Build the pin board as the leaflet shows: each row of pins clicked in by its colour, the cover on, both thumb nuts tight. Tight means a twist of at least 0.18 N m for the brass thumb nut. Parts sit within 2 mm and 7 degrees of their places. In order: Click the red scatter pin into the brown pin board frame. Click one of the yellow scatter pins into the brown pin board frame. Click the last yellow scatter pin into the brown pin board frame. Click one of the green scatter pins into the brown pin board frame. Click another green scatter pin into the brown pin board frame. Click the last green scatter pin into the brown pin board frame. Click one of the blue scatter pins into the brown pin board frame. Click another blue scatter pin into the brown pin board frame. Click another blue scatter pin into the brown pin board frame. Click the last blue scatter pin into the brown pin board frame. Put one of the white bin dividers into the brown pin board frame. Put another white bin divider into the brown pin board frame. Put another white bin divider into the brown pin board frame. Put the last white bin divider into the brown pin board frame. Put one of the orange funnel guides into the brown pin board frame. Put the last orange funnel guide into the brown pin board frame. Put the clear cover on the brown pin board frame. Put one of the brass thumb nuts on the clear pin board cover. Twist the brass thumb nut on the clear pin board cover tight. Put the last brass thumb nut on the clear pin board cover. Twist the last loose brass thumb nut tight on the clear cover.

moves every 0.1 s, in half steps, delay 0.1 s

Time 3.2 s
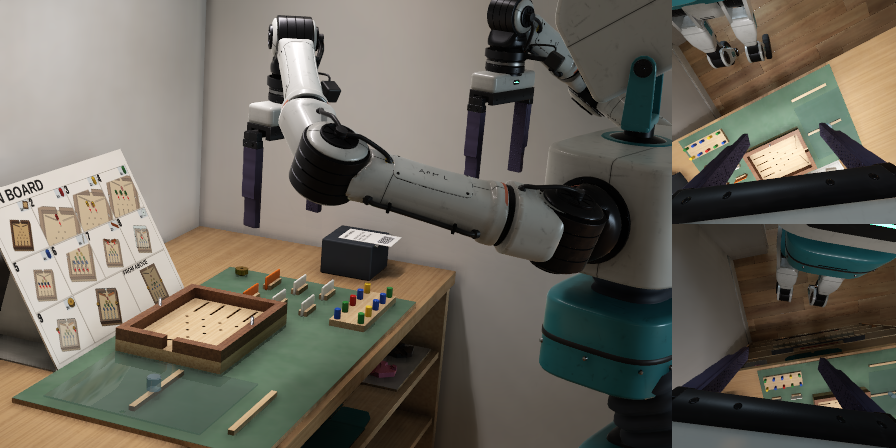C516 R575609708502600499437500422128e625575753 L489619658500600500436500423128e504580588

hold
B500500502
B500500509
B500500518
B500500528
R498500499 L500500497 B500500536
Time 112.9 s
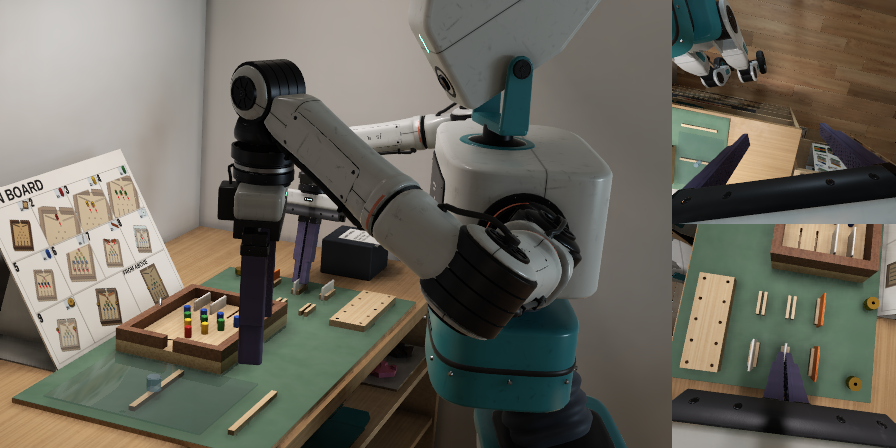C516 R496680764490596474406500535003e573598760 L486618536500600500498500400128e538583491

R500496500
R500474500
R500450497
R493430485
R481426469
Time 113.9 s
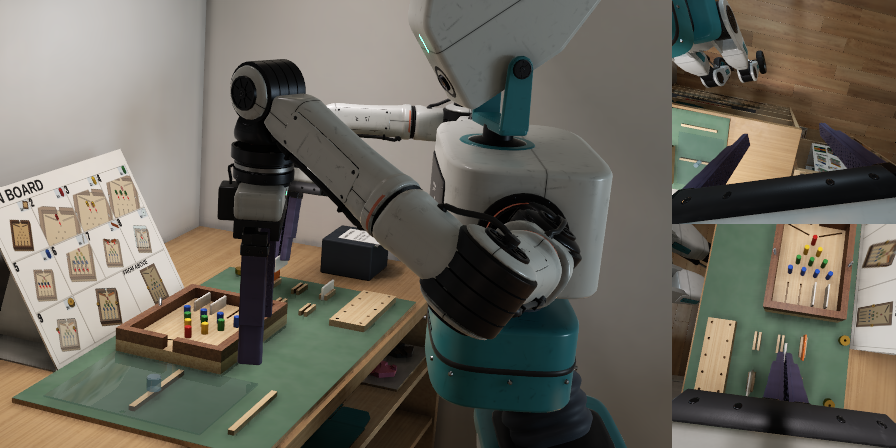C516 R485664745490596474406500535003e568598761 L486618536500600500498500400128e538583491

R450502409
R451502408499502502500e443498493 Le500500500
R452504409
R456516421
R466536438
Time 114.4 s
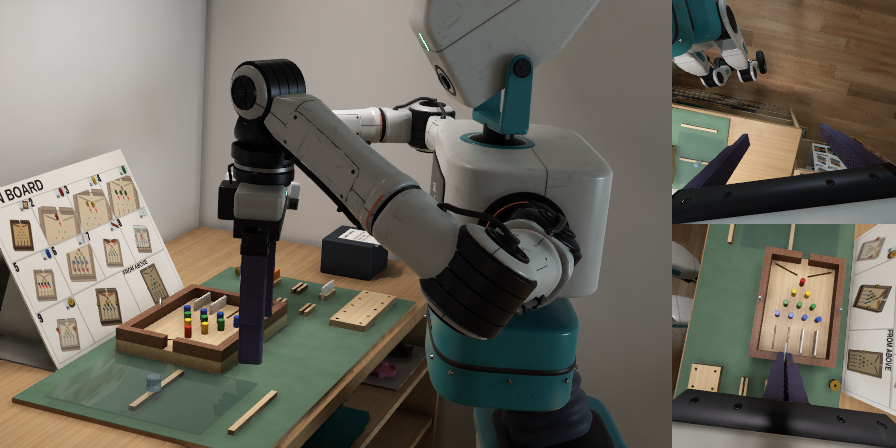C516 R472665720490596475407500536003e552599759 L486618536500600500498500400128e538583491

R480542466
R495540489
R502526501
R502510501
R500502500
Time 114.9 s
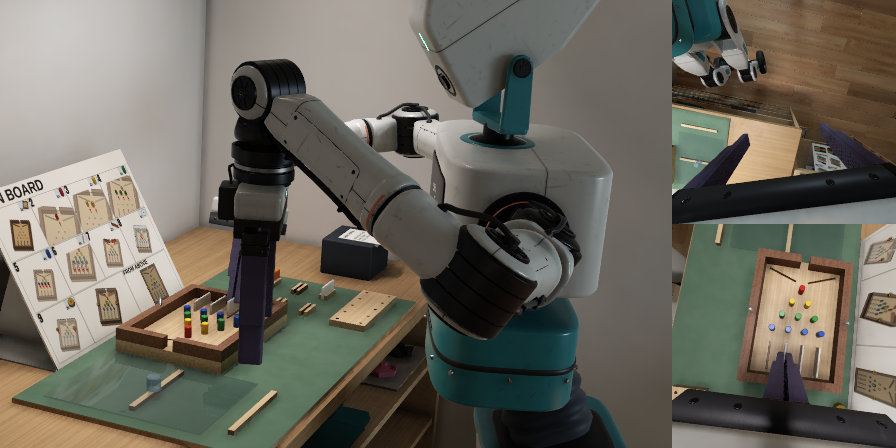C516 R468674714489596474407499536003e545601757 L486618536500600500498500400128e538583491

hold
hold
R500502500
R500504500
R500508500
R500510500
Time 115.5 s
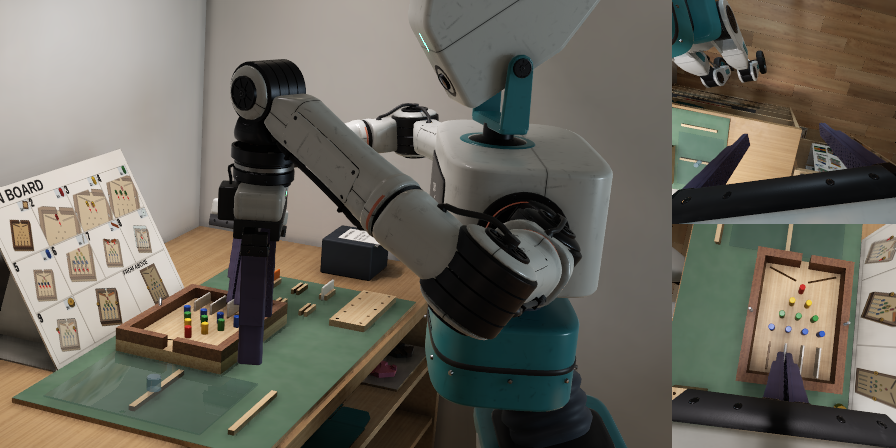C516 R468675714490596474407499536003e545601757 L486618536500600500498500400128e538583491

R500512500
R502516501
R502510501
hold
hold
R502504501498500499514
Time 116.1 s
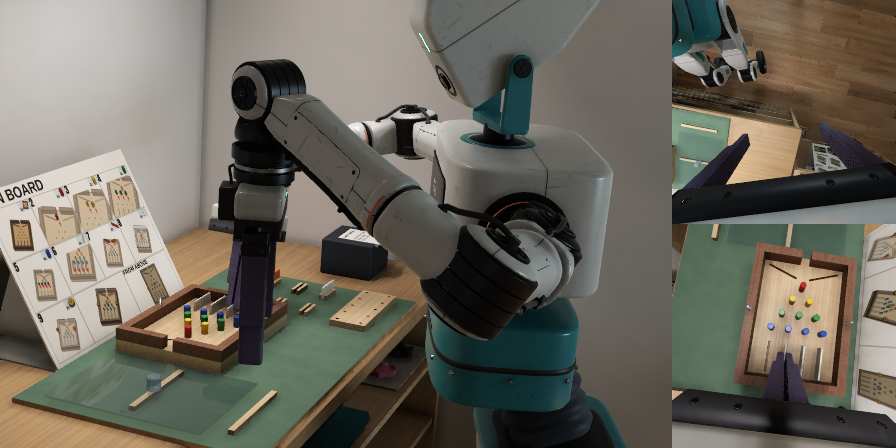C516 R468677714489596474407499536003e545602757 L486618536499600500498500400128e538583491

R502504501498500499512
hold
hold
R500496500
R500470500
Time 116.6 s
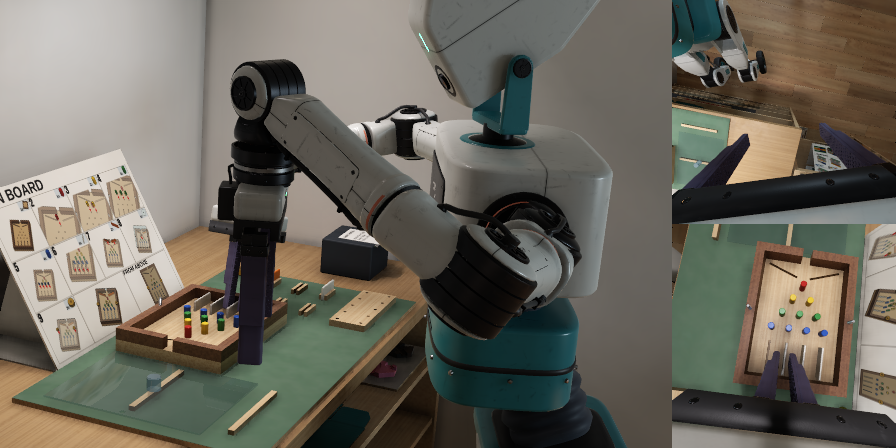C516 R468678714490596473407500536016e545602757 L486619536500600500498500400128e538583491

R504446505
R526448529
R553466556
R568484574500498500500
R572496582500498500505
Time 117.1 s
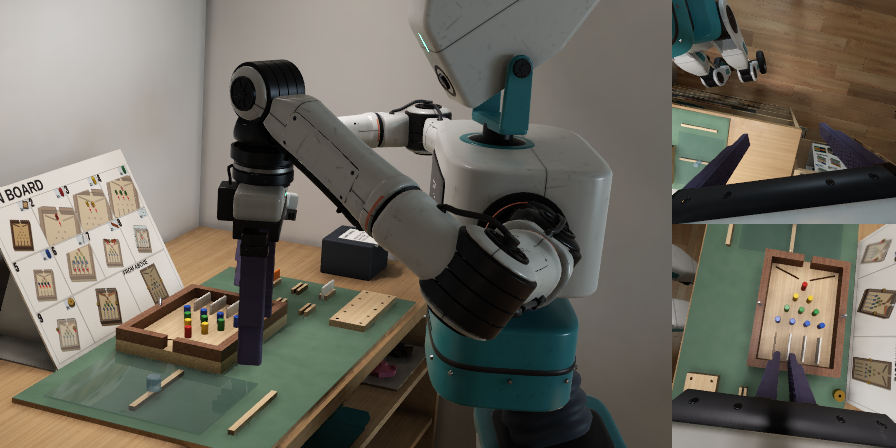C516 R474667720489596474407500536015e553600759 L485619536500600500498500400128e538583491

R573502583
R577502585
R578500583e577496496
R575500581501500498497e569500493
R573504577e563498489
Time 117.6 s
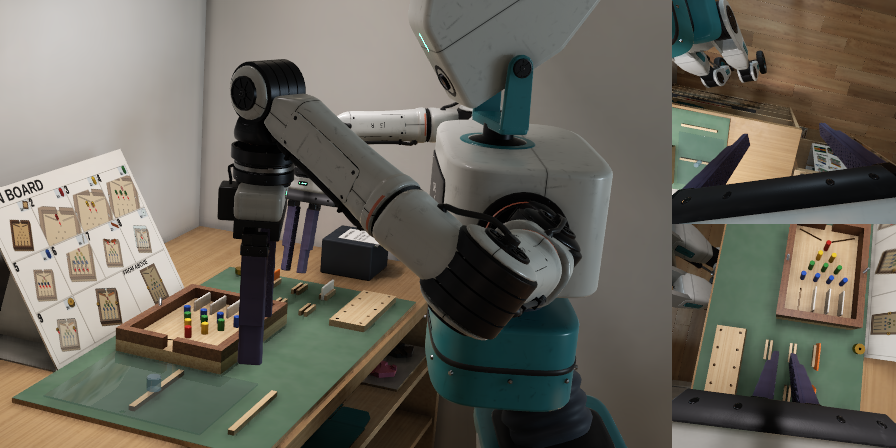C516 R495667743489596473406499535020e577597760 L486619536500600500498500400128e538583491

R569510572e553496489
R548524550e530498492
R522534524e508502499
R507528507e500502500
R500514503
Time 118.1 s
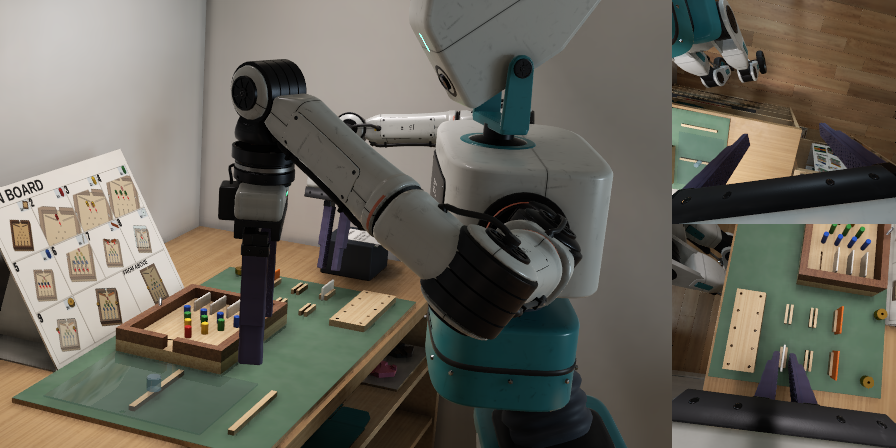C516 R509672758490596473406500535017e588597758 L486618536500600500498500400128e538583491

hold
hold
hold
R500512497
R500524497
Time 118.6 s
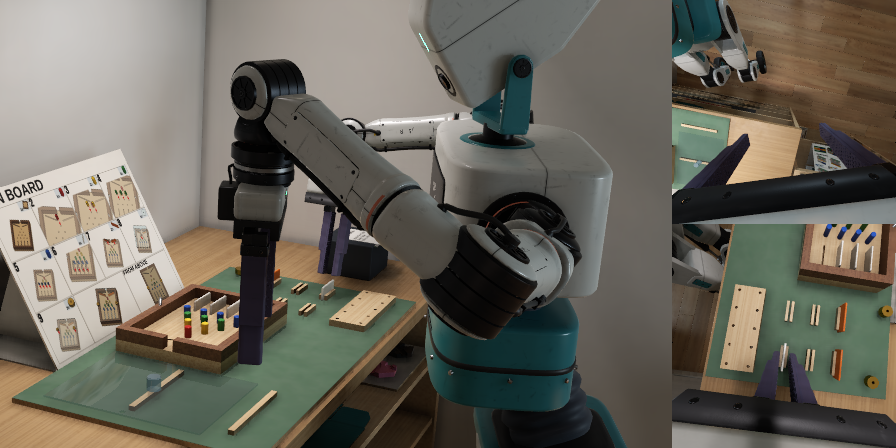C516 R509674759490596474406499535017e588597758 L486618536500600500498500400128e538583491

R500528500
R500526500
R500518500
R502510501
hold
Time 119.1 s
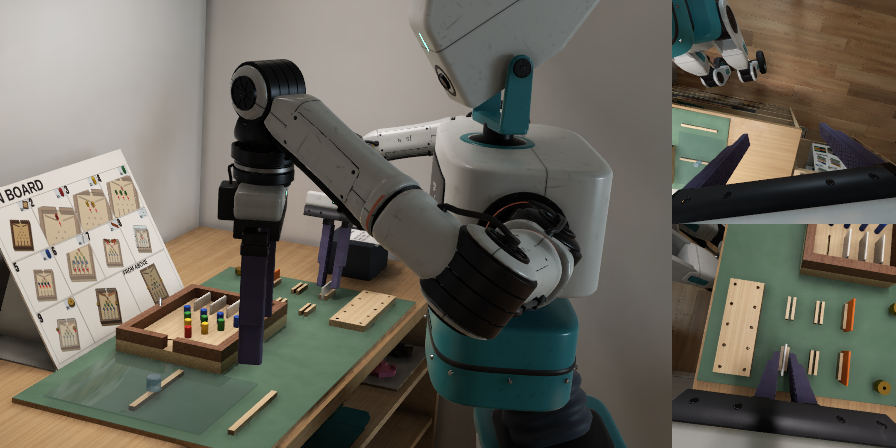C516 R509680758490596474406500535017e587597758 L486618536500600500498500400128e538583491

hold
R500500500500498500483
hold
hold
hold
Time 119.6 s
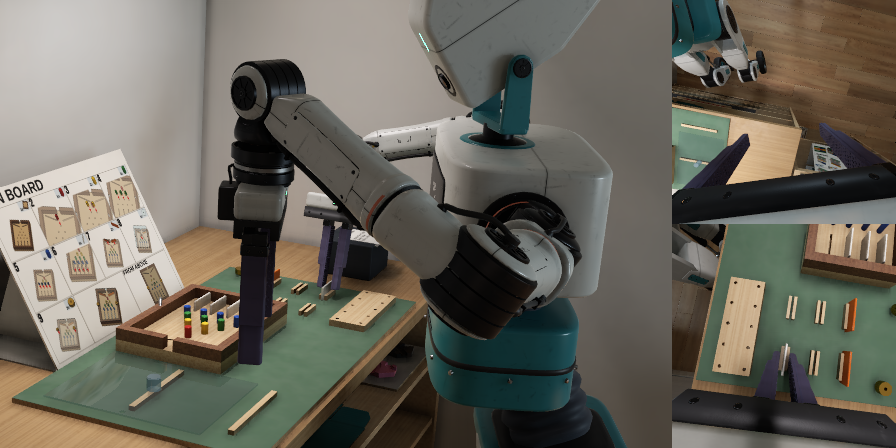C516 R509680759490596474406500534017e587597758 L486618536500600500498500400128e538583491

hold
hold
R500496500
R500476500
R497450498
